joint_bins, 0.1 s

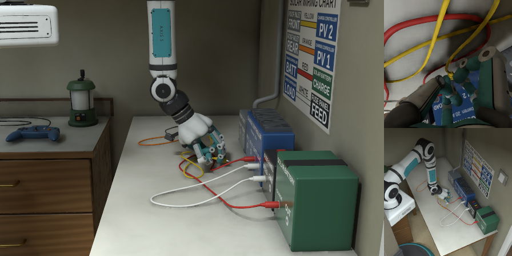R joints -4 70 109 30 -35 -1, 584 -37 21, 52 -25 -82, 74 -35 58, 24, tips 0 28 100, 26 -8 108, 13 16 147, -9 7 143, -25 -8 109. Torso joints 880. Base. Camera -28 -1052 456, 45 85 -28, 89 -46 0

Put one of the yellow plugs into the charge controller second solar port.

129 130 126 126 129 128 14 128 128 128 128 128 128 128 128 128 128 128 128 128 128 128 128 128 128 128
